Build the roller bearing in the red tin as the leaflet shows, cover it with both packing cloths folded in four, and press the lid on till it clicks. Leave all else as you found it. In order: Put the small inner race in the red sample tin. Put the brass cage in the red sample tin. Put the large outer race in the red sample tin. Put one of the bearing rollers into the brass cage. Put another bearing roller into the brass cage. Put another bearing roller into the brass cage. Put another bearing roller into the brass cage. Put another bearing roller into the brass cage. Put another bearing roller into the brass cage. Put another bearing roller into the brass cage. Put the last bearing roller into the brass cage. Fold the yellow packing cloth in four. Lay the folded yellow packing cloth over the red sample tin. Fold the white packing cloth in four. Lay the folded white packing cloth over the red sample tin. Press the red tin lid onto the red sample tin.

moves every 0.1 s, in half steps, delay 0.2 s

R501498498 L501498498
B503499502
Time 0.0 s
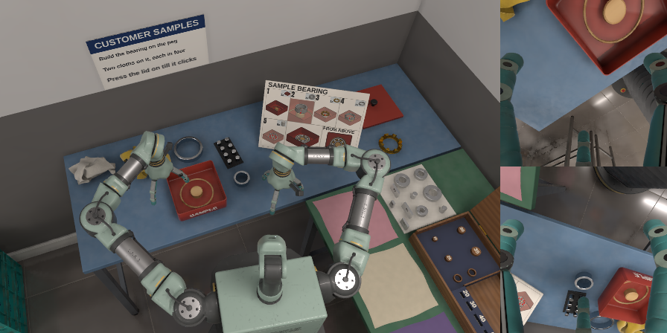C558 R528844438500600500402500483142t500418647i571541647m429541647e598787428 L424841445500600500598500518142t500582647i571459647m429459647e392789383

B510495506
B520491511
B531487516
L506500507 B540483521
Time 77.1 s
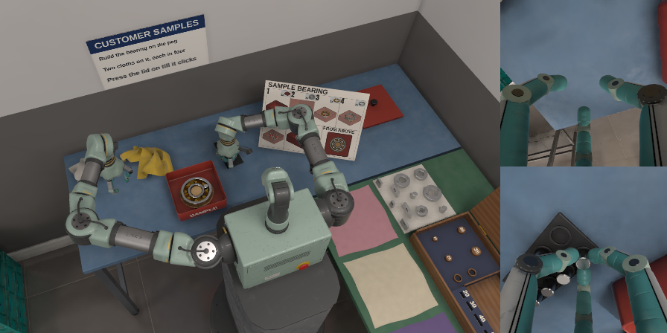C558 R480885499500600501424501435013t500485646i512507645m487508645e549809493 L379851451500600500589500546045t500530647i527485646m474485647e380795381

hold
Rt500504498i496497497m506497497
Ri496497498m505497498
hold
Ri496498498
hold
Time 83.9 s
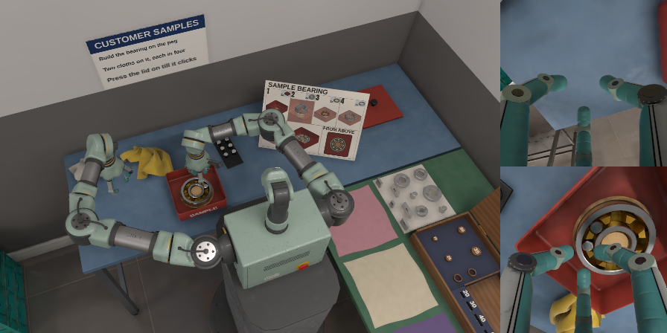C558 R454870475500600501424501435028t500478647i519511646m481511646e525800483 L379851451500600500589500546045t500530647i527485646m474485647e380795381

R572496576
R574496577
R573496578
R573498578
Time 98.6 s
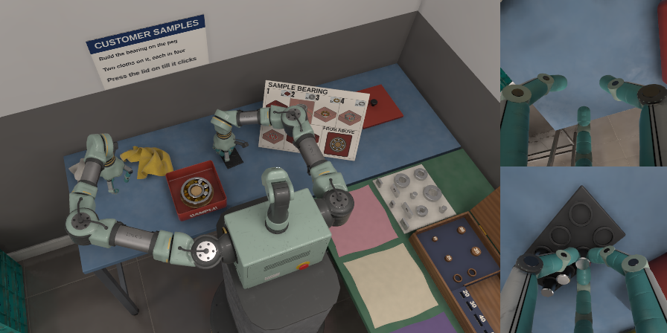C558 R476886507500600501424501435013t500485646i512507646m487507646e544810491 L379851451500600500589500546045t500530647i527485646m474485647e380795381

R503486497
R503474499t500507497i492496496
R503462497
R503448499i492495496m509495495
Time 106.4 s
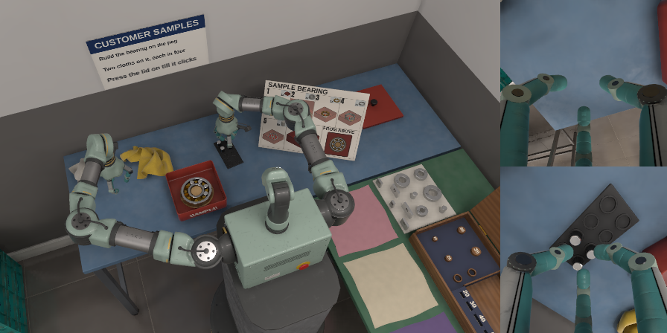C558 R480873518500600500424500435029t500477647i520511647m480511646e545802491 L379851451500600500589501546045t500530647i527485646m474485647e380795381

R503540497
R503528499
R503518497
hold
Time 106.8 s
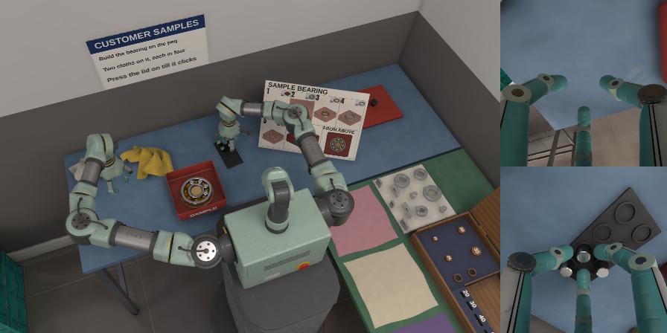C558 R481883519500600501424501435029t500477647i520511647m480511646e545809492 L379851451500600500589500546045t500530647i527485646m474485647e380795381

R503500499
hold
hold
hold
Rt500501500i499500500m501500500
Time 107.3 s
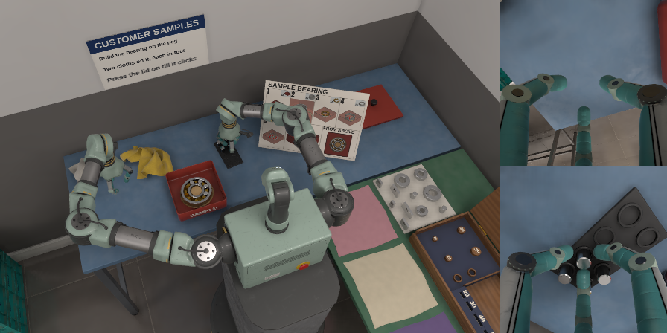C558 R481885519500600501424501435028t500478647i519511647m481511646e545810492 L379851451500600500589500546045t500530647i527485646m474485647e380795381

hold
R503498497t500503500i498499500m503499500
Rt500503499i496497499m504498499
Rt500502500i498499500m502499500
Rt500503499i497498499m503498499
Rt500502501i498499501m501499501
Rt500501499i497498499m502498499
Rt500505498i493496497m506496497
Rt500501499i498499499m501499499
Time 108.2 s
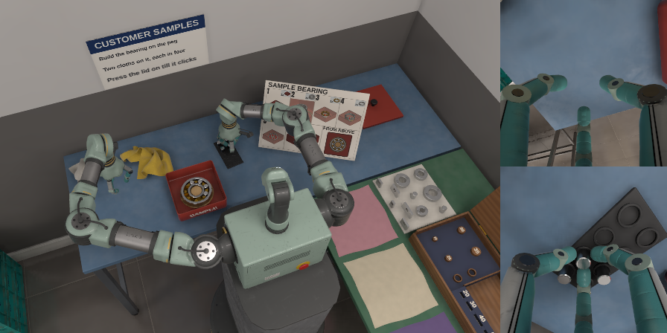C558 R481885519500600501424501435020t500482646i516509646m484509646e545810492 L379851451500600500589501546045t500530647i527485646m474485647e380795381

Rt500504499i496498498m504498498
Rt500506498i492496497m508496497
Rt500507498i491495496m509495496
hold
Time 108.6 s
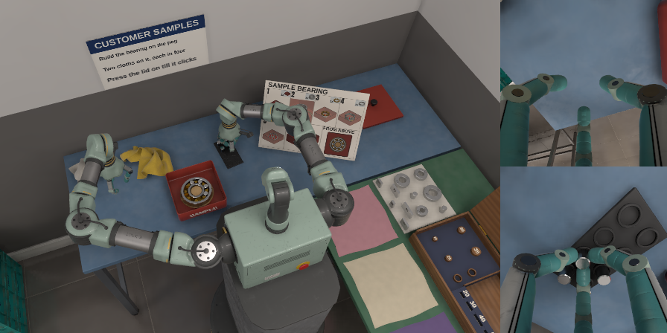C558 R481885519500600501424501435015t500484645i513507645m486508645e545810492 L379851451500600500589500546045t500530647i527485646m474485647e380795381

hold
Rt500506497
hold
hold
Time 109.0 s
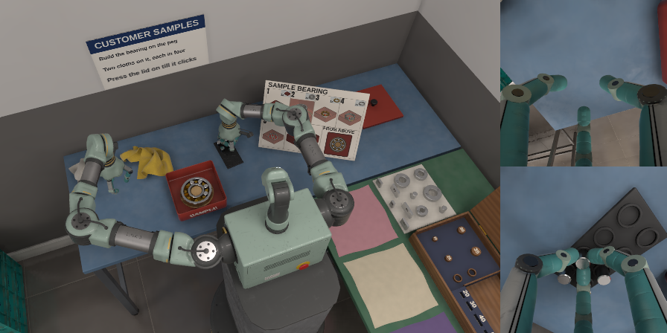C558 R481885519500600501424501435013t500485646i512507645m487507645e545810492 L379851451500600500589500546045t500530647i527485646m474485647e380795381

hold
hold
R503492497
R503484497
R503470499
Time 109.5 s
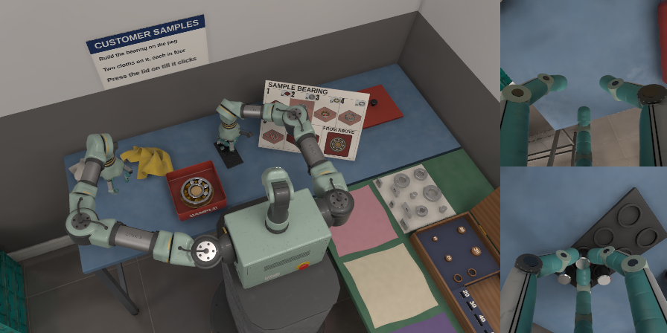C558 R481885519500600501424501435013t500485645i512507645m487507645e545810492 L379851451500600500589500546045t500530647i527485646m474485647e380795381

R503458499
R501442496
R500432489
R493426474
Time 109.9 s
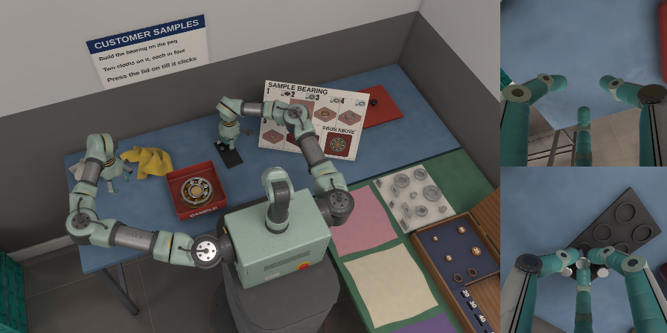C558 R481881519500600501424501435013t500485645i512507645m487507645e545808492 L379851451500600500589501546045t500530647i527485646m474485647e380795381

R484430451
R473448428
R466470413
R463488405
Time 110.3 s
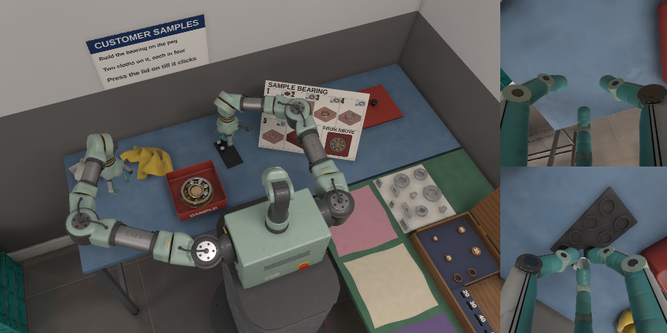C558 R479868513500600501424501435013t500485645i512507645m487507645e546798491 L379851451500600500589501546045t500530647i527485646m474485647e380795381

R461496403
R460496400
R461496398
R460496400
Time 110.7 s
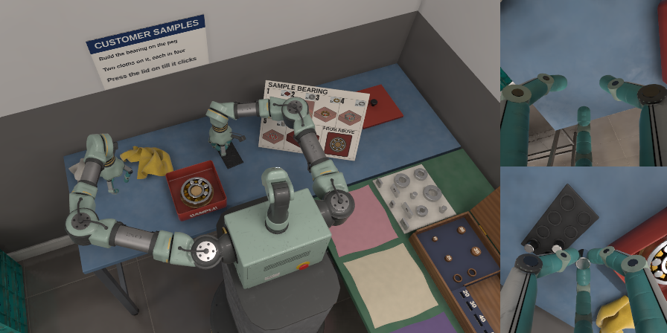C558 R472867497500600501424501435013t500485645i512507645m487507645e542797490 L379851451500600500589500546045t500530647i527485646m474485647e380795381

R460496400
R460498402
R461498403e446514478
R461498403
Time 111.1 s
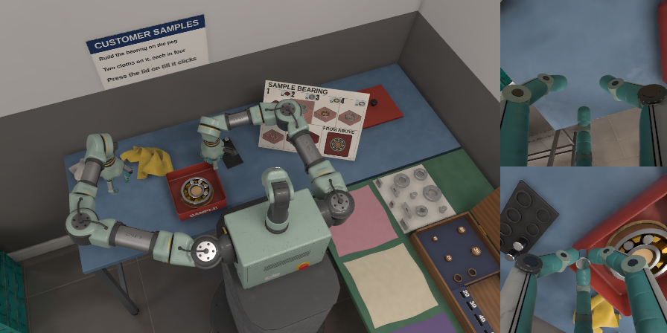C558 R466867483500600501424501435013t500485645i512507645m487507645e536797488 L379851451500600500589500546045t500530647i527485646m474485647e380795381

R463496403
R463498403
R465502406
R470516419
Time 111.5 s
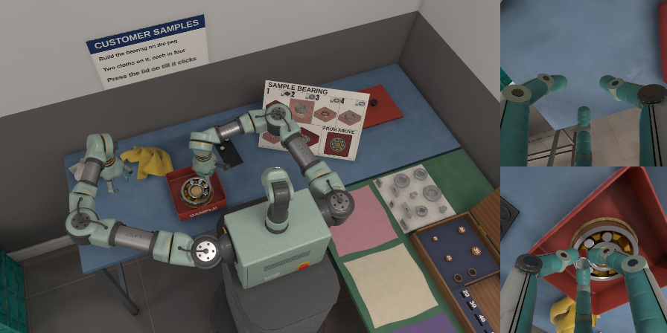C558 R458867465500600501424501435013t500485645i512507645m487507645e525798483 L379851451500600500589501546045t500530647i527485646m474485647e380795381

R479532437
R488542464
R495544483
R500536496
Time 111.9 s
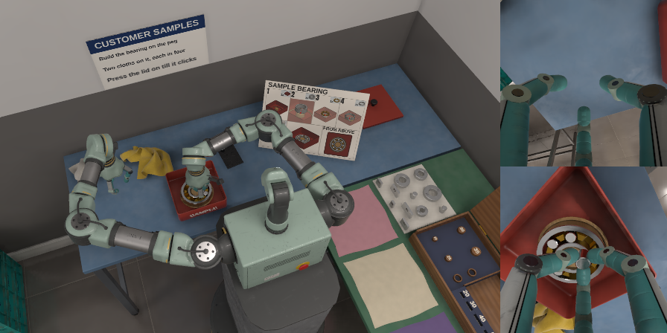C558 R453872453501600501424501435013t500485645i512507645m487507645e518802478 L379851451500600500589500546045t500530647i527485646m474485647e380795381

R501526496
hold
hold
R503498499
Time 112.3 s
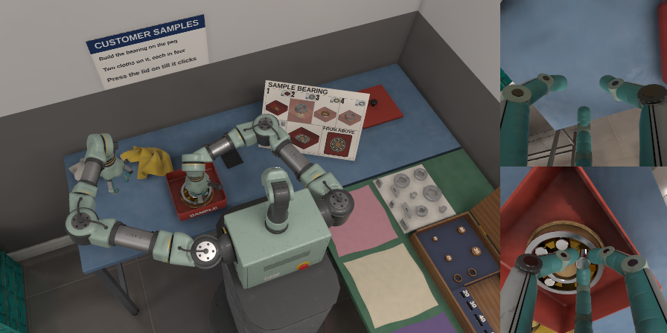C558 R453877452500600501424501435013t500485645i512507645m487507645e517805478 L379851451500600500589501546045t500530647i527485646m474485647e380795381

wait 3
R502498501
R500500500
R500502500
R501504498
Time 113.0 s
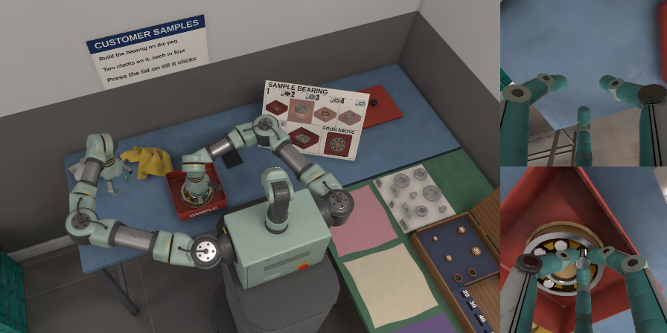C558 R453877452500600501424501435013t500485645i512507645m487507645e517806478 L379851451500600500589500546045t500530647i527485646m474485647e380795381

R503504499
R503506499
R503506499
R503506499
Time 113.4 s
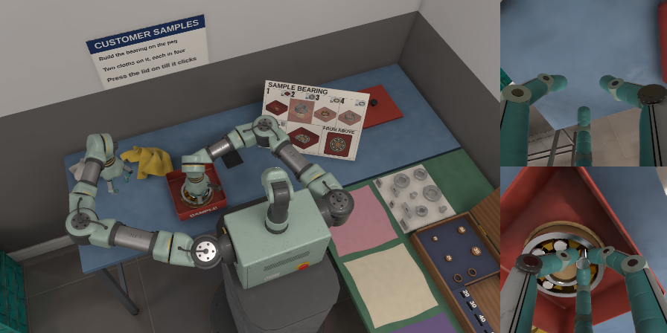C558 R453879452500600501424501435013t500485645i512507645m487507645e517807478 L379851451500600500589500546045t500530647i527485646m474485647e380795381

R503504499
hold
hold
hold
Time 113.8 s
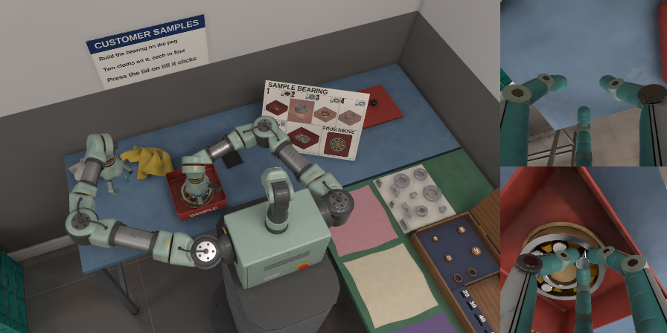C558 R453880453500600501424501435013t500485645i512507645m487507645e517808478 L379851451500600500589500546045t500530647i527485646m474485647e380795381

R503498499t500505498i494497497m506497497
Rt500502499i498499499m502499499
Rt500499500i501500500m499500500
Rt500498500i502501500m498501500
Rt500497500i503502500m497501500
Rt500496500i503502500m497502500
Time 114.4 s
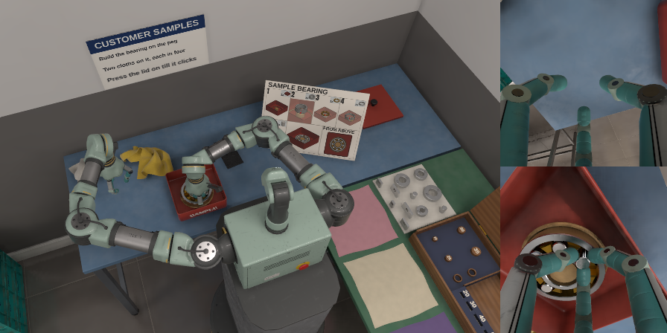C558 R453880453500600501424501435016t500483646i513508645m485508645e517808478 L379851451500600500589500546045t500530647i527485646m474485647e380795381

Rt500497500i504502500
hold
hold
R503496499
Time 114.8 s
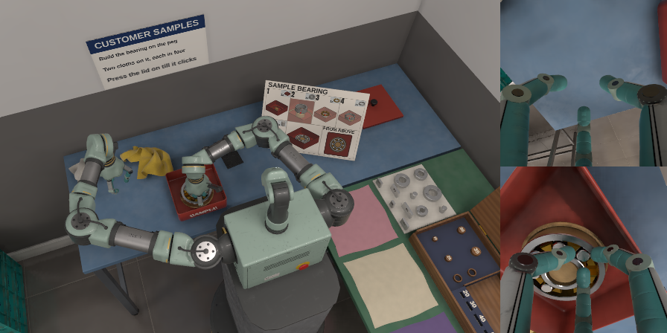C558 R453880453500600501424501435023t500480646i516510645m483510645e517808478 L379851451500600500589500546045t500530647i527485646m474485647e380795381

R503492499
R503488499t500499500
R503482499i501501501m499501501
R504472500t500498501i502501501
R504462501m498501501
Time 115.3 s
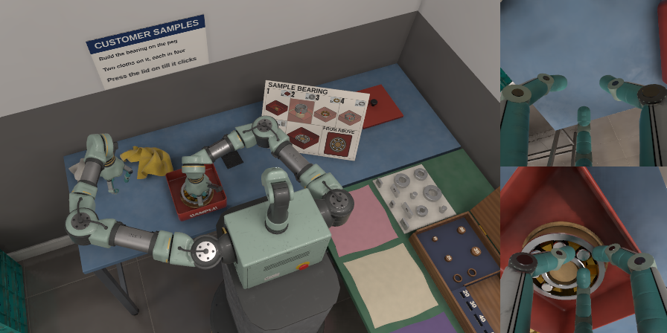C558 R453880453500600501424501435025t500479646i517510645m482510646e517807478 L379851451500600500589500546045t500530647i527485646m474485647e380795381

R508450514
R511448528
R521458553
R527472576
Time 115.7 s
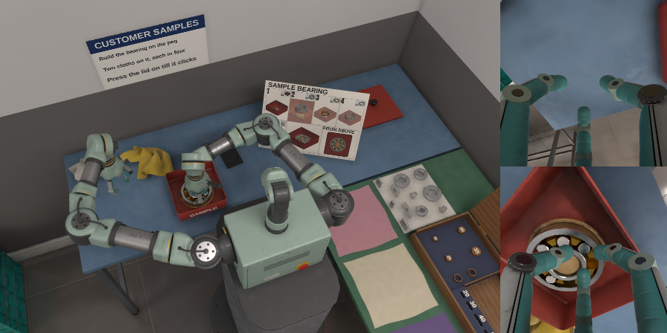C558 R453873454500600501424501435028t500478647i519511646m481511647e518802479 L379851451500600500589500546045t500530647i527485646m474485647e380795381

R534486594
R537494601
R537496601
R536498603
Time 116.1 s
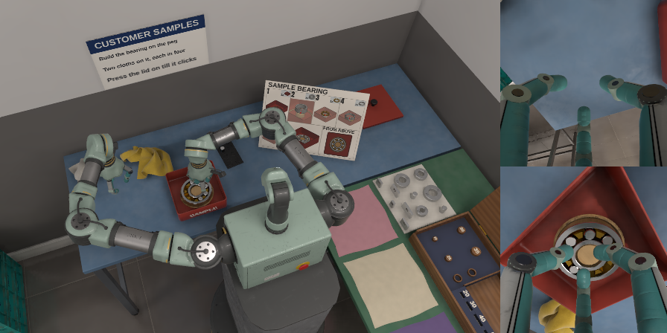C558 R457869466500600501424501435029t500477647i519511646m481511647e526799483 L379851451500600500589500546045t500530647i527485646m474485647e380795381

R536496603
R536498603
R538496604
R536498603
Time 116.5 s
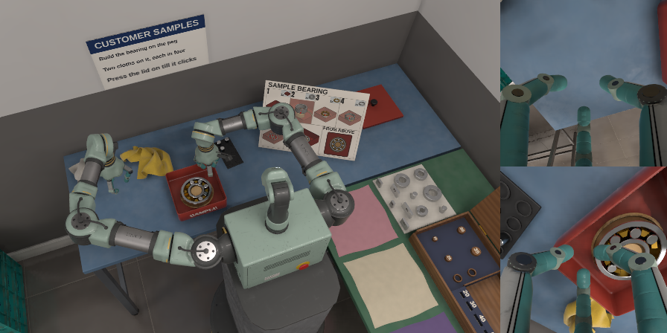C558 R462869484500600500424500435029t500477647i519511646m481511647e533799487 L379851451500600500589501546045t500530647i527485646m474485647e380795381

R536498603
R536500599
R534516592
R530534579
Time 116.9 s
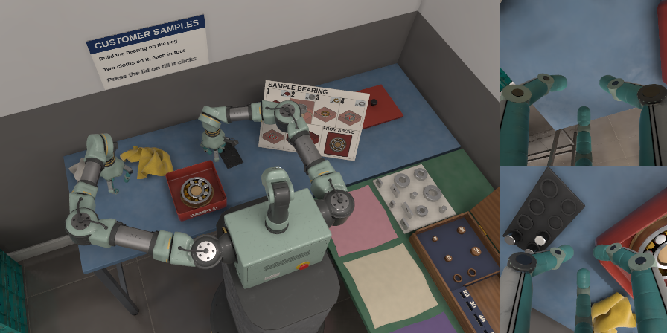C558 R468869501500600500424500435029t500477647i519511646m481511647e537800489 L379851451500600500589501546045t500530647i527485646m474485647e380795381

R520554554
R512562530
R507560511
R506552502
